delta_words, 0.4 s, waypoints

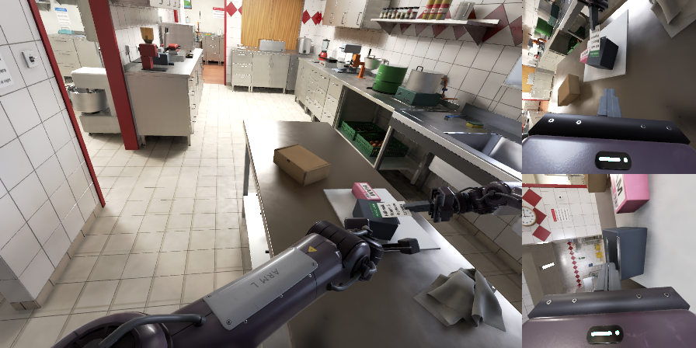R 538 488 614, -93 33 14, 32 95 -5, 0. L 280 432 406, 45 57 69, 8 75 -66, 0. Base. Camera 604, 5 54 84, 100 -8 0

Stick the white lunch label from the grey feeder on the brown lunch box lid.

R right 19 up 99 near 3 tipaway 0 open 1 L down 1 near 1 B500500500
